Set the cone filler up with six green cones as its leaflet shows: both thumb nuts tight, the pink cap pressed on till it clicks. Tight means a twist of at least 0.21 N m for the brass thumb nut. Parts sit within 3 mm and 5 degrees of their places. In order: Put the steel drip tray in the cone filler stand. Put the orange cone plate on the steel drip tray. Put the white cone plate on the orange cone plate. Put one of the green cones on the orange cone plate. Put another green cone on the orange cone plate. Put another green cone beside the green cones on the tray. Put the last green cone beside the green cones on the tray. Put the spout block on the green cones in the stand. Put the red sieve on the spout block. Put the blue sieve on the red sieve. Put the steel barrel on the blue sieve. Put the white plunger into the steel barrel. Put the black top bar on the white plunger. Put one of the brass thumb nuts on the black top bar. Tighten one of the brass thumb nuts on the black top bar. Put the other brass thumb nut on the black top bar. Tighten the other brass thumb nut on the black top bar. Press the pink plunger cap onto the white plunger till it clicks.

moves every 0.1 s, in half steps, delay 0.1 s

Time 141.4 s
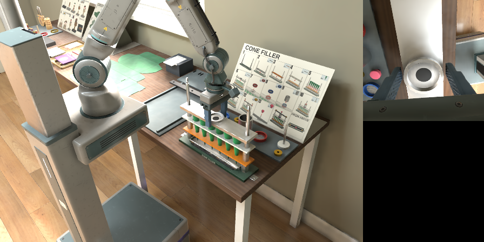C535 R522669485500600499425499434069e473539503

R499472502
R507452506500498500500e467480499
R518440509500496500500e466478501
R539448517500494500500
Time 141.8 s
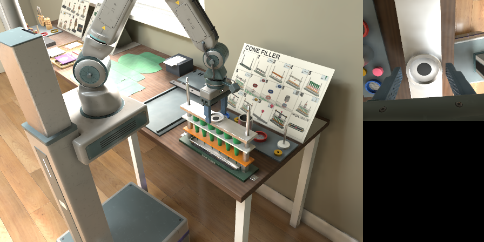C535 R523662485500600499425499434069e467535504

R558468529500490500500
R573498536500488500500
R583524537500490500500
R586546535500490500500
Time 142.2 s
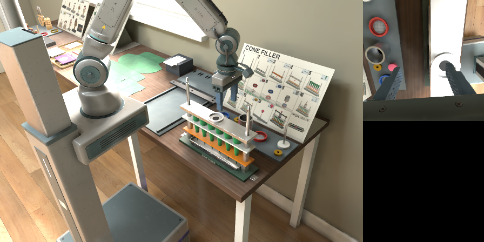C535 R537657492500600499430499428069e474540507

R582558532501490498500
R573568529501492498500
R567574526501492498500
R562580522501492498500
